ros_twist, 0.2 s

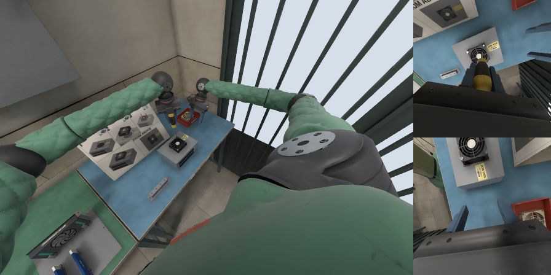R 680 -401 164, -11 41 -91, 96 28 1, 66. L 657 -243 266, 0 -1 -100, -31 -95 1, 29. Base. Head -38 50. Camera 126 -55 768, 50 -39 -77, -62 -79 0

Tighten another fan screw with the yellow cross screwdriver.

right_twist: {linear: {x: 0.000, y: 0.000, z: 0.000}, angular: {x: 0.00, y: 0.00, z: 0.00}}
right_gripper: {position: 0.066}
left_twist: {linear: {x: 0.032, y: -0.014, z: -0.001}, angular: {x: 0.00, y: 0.01, z: 1.98}}
left_gripper: {position: 0.000}
cmd_vel: {linear: {x: 0.000, y: 0.000}, angular: {z: 0.00}}
head: {pan: 0.00, tilt: 0.00}
